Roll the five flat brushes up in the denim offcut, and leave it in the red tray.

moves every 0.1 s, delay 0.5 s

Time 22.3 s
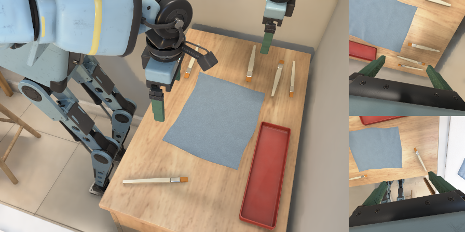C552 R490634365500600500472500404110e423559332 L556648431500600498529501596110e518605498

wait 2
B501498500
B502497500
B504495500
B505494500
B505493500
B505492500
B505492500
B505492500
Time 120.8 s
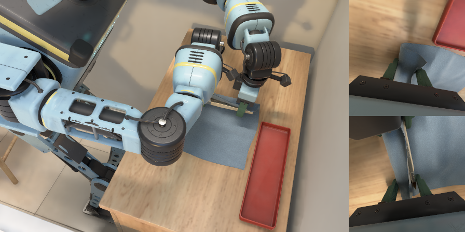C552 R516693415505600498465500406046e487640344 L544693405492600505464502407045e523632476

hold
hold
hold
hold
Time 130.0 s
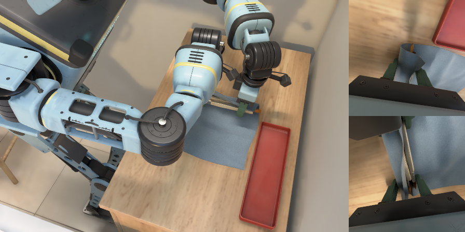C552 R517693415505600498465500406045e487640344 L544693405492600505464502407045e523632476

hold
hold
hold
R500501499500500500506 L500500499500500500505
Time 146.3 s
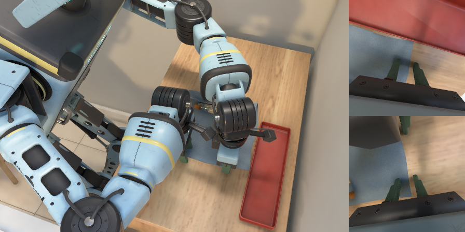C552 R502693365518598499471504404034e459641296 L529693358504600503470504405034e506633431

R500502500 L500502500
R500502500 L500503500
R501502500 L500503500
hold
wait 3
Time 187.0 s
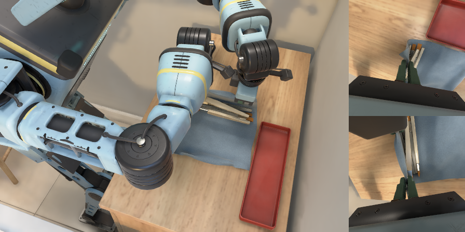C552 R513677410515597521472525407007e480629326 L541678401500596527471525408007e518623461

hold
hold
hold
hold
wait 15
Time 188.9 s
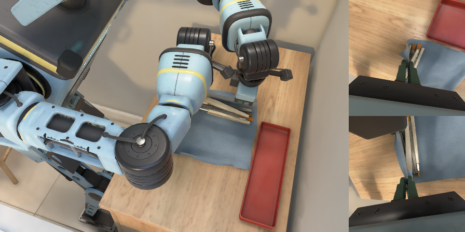C552 R513677410515597521472525407007e480629326 L541678401500596527471525408007e518623461

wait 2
R499501499501500499500 L499500499501500500500
R499501498e498498495 L499501497
R499502496502500499500 L499502495502500500500
R499503495503500499500 L498503494503500499500
R499504493504500499500 L498503493504500499500
R498505492504501499500 L498504493504500499500e495496485
R498506492504501499500 L498505493504500499500
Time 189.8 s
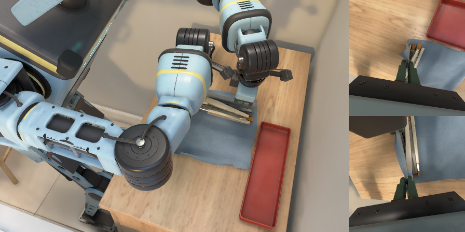C552 R513677410516596522473526407007e480629325 L540678401500596527471526408007e518623461

R498507492504500499500 L498506492504500499500e493495483
R498508493504499499500 L498508493505500499500
R498509494504500499500 L499507493504500498500
R498510496505500499500 L498509495504500498500
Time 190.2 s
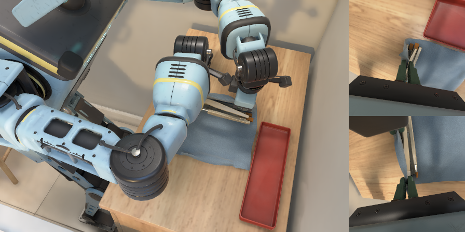C552 R513679408517595526473530409007e478630321 L540679398501595532471531409007e517624456

R499509497505500499500 L499508497504500499500
R500508497504500499500 L499508497504500499500
R500507497503500499500 L499506497503500499500
R500505498502500499500 L499504498502500499500
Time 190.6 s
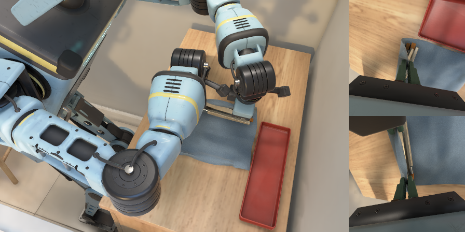C552 R512682404519593532473536411007e475634315 L539682395502592538472537411007e514622449

R500504498502500499500 L499503499502501499500
hold
hold
hold
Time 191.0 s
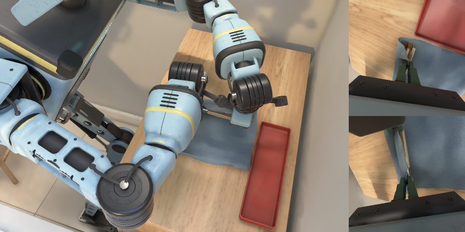C552 R511686403520590538474542413007e472639311 L538685393504590543473543414007e512625444

hold
R500500500500500500527 L500500500500500500527
hold
hold
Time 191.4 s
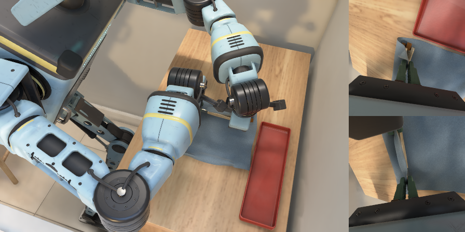C552 R511687402521589540474545414007e471641309 L538686393505589545473545415007e511626441

hold
hold
hold
hold
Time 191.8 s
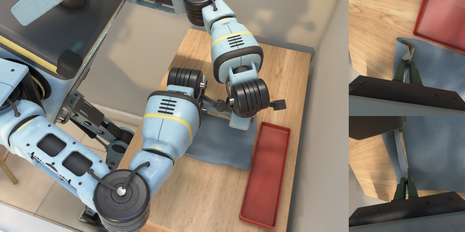C552 R511687402521589540474545414007e471641309 L538686393505589545473545415021e511626441

hold
hold
hold
R500500500499500500473 L500500499499500501474
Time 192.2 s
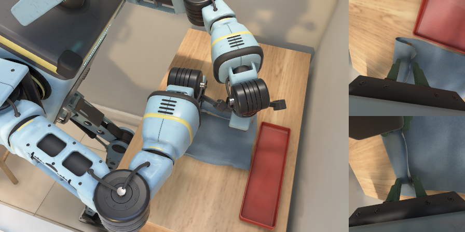C552 R511687402521589540474545414034e471641309 L538686393505589545473545415034e511626441

R499500499497500501500 L499501498498500501500
R499500498495500501486 L499501497496500501488
R499499497494500501500 L499500496494500501500
R498499495492500502528 L498500496492500501526
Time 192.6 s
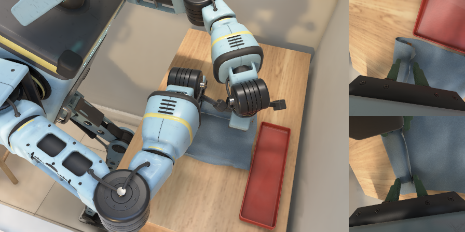C552 R511687402521589540474545414034e471641309 L538686393505589545473545415034e511626441

R498500493490501502500 L498500495490500502500
R498500492490501502504 L498501493489500502504
R497500491489500503500 L498502492489500502500
R497499489489500502500 L498502490489500502500
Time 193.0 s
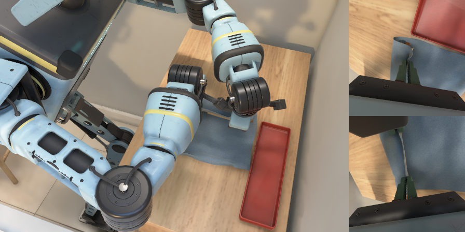C552 R511687402520591535474540412011e472639310 L538686392504591541472541413014e512626442

R497500487490500502500 L498501489490500502500
R496499485491500501500e501488502 L496500486491500501500
R495498483492500501500 L496499482492500501500
R494496482494500500500 L496497481494500500500
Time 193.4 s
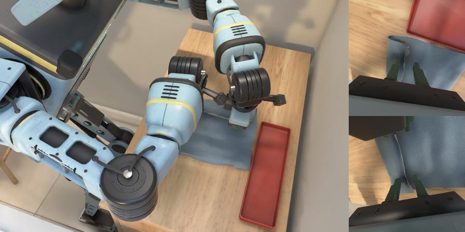C552 R510687398518596522472526408034e474635313 L537687389502596528471527408035e514626448

R495494483496500500500 L496494482496500500500
R496492484497500500500 L496493484497500500500
R497491484497500500500 L496492485
R497492484 L496492486498500499500
